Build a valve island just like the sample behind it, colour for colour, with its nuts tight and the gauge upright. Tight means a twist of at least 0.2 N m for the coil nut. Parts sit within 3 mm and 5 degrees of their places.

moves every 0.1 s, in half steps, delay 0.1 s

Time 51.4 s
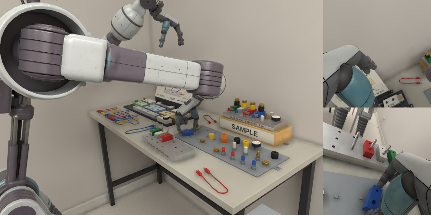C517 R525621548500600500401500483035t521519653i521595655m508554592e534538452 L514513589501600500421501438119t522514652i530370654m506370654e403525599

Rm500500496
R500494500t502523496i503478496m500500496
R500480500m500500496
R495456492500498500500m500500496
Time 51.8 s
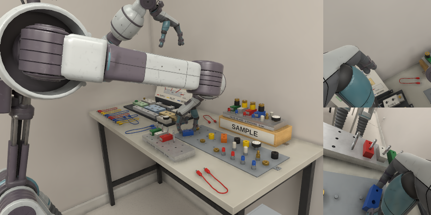C517 R525621548500600500401500483032t521521653i522593655m509554587e534538452 L514513589500600500421501438119t522514652i530370654m506370654e403525599

R486430479500494500500m500500496e524458470
R473416456500488500500e531450454
R457414433500480502500m500500497e532452438
R446430414500472502500
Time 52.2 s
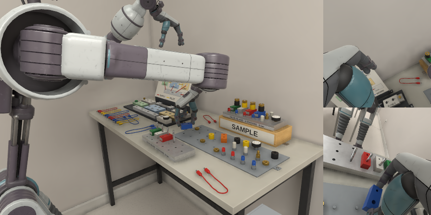C517 R523608544501600500402501479032t521521653i522593655m509554582e539531446 L514513589500600500421500438119t522514652i530370654m506370654e403525599

R439458402498468502500m500501498
R439482404498470502500
R444494414498472502500m500502498
R455500431496476502500
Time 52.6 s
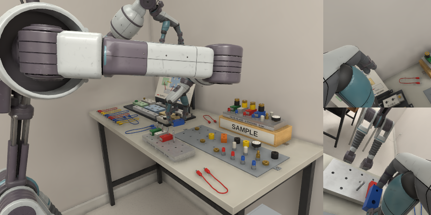C517 R511597524501600501409502459033t521521653i522593655m509555580e545525431 L514513589501600500421501438119t522514652i530370654m506370654e403525599

R469502452496484502500
R482502473498492504500
hold
R498502498
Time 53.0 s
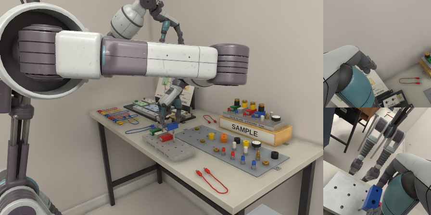C517 R504597513501600501415501448033t521521653i522593655m509556578e546525425 L514513589501600500421501438119t522514652i530370654m506370654e403525599

R500500502498500500500
hold
hold
hold
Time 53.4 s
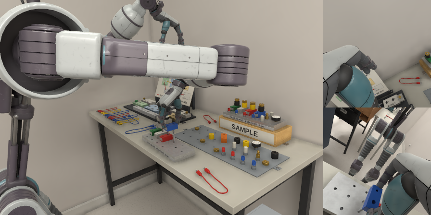C517 R503597513500600500415500448033t521521653i522593655m509556578e546525425 L514513589501600500421501438119t522514652i530370654m506370654e403525599

R498504500496500500500
R498508500492500499500
R500510502
R500508502
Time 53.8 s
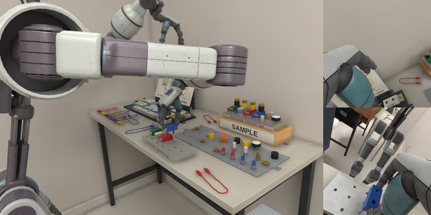C517 R503598513500600497415499448033t521521653i522593655m509556578e545525427 L514513589500600500421501438119t522514652i530370654m506370654e403525599

R498508500
R498508498
R500508498
R500510500
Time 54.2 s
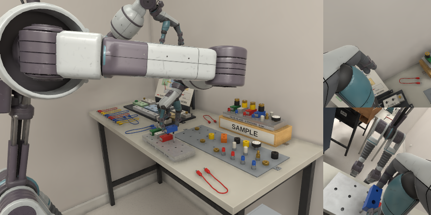C517 R503600513501600496415499448033t521521653i522593655m509556578e545526427 L514513589501600500421501438119t522514652i530370654m506370654e403525599

R500516500
R500520500
R500524500
R500528500
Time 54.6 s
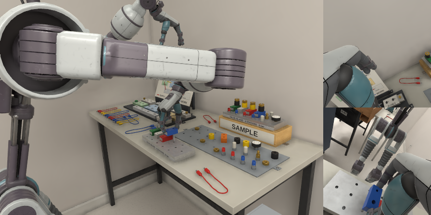C517 R503604513501600496415499448033t521521653i522593655m509556578e545528427 L514513589500600500421501438119t522514652i530370654m506370654e403525599

R498530500
R500528500
R500526500
R500524500
